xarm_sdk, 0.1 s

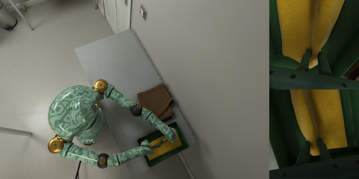R 671 76 827, 17 15 -98, 83 -55 6, 23. L 780 250 829, 21 15 -97, -82 57 -9, 21. Base. Camera 505 -29 2224, -12 31 -94, 85 53 6
right.set_servo_cartesian([671.3, 76.0, 827.4, 176.6, -12.4, 57.0])
right.set_gripper_position(178)
left.set_servo_cartesian([779.6, 250.3, 829.1, -174.8, 14.0, -123.6])
left.set_gripper_position(162)
base.move(0.0, 0.0, 0.0)

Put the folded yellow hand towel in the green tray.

right.set_servo_cartesian([667.9, 77.9, 827.5, 176.7, -12.3, 57.0])
right.set_gripper_position(232)
left.set_servo_cartesian([776.3, 252.2, 829.1, -174.8, 14.0, -123.6])
left.set_gripper_position(231)
base.move(0.1, 0.0, 0.0)
